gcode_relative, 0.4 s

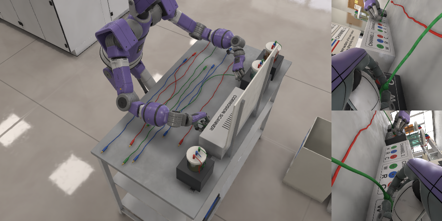R 630 -210 43, 62 14 -78, 3 98 20, 1, tips 20 36 104, 19 58 108, 6 45 63, -10 43 56. L 628 205 41, 62 -13 -78, -7 97 -21, 0, tips 18 -36 104, 19 -57 108, 6 -45 63, -10 -43 56. Base. Camera 1019 -1069 1331, -38 50 -78, 82 57 -3

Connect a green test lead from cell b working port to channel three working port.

T1 G91 G1 X-10.2 Y-0.1 Z14.5 A0.0 B0.0 C0.0 S8.0
T1 M100 (thumb) -0.9 -6.3 1.1
T1 M100 (index) -1.2 7.4 -0.8
T1 M100 (middle) 0.0 -0.6 1.7
T1 M100 (ring) 0.0 -1.0 2.0
T2 G91 G1 X-11.3 Y-0.4 Z15.7 A0.1 B0.3 C0.5 S7.8
T2 M100 (thumb) -0.6 6.2 0.8
T2 M100 (index) -2.0 -8.0 0.1
T2 M100 (middle) 0.0 0.0 2.1
T2 M100 (ring) 0.0 1.1 1.0
M100 (base) 0.3 0.0 0.0
